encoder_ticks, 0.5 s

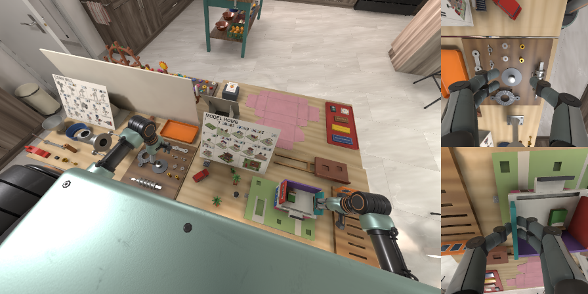R joints -16 34 105 35 -79 -82, 372 -375 155, 13 5 -99, -1 100 5, 2, tips 0 -10 145, 12 9 147, -12 9 147. L joints -10 39 108 38 -94 9, 369 396 203, 0 0 -100, -100 4 0, 50, tips 0 34 145, 12 -33 147, -12 -33 147. Torso joints 941. Base. Camera 117 20 888, 49 15 -86, 30 -96 0
1869,2437,3247,2443,1147,1116,2,0,-10,145,12,9,147,-12,9,147,1929,2490,3276,2483,980,2147,50,0,34,145,12,-33,147,-12,-33,147,941,0,0,2048

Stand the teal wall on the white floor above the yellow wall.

1950,2386,3176,2416,1050,1074,0,0,6,137,12,-4,141,-12,-4,141,1928,2490,3277,2483,981,2148,51,0,35,145,12,-33,147,-12,-33,147,941,0,0,2048
